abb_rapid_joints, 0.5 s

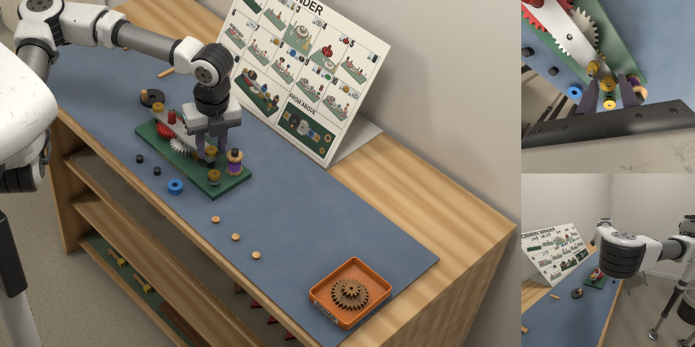R joints -50 95 86 122 83 91 44, 638 -82 74, 0 0 -100, 89 -46 0, 34. Torso joints 594. Base. Camera -184 -929 1235, 53 45 -72, 69 -72 5
MoveAbsJ [-49.8,95.2,86.0,122.3,83.5,90.8,44.4], vmax, fine, tool0;
g_MoveTo 33.6;
Set_torso [594.3];
Set_base [0.0,0.0,0.0];

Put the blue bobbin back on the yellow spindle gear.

MoveAbsJ [-50.3,98.1,81.1,122.2,78.4,93.2,42.3], vmax, fine, tool0;
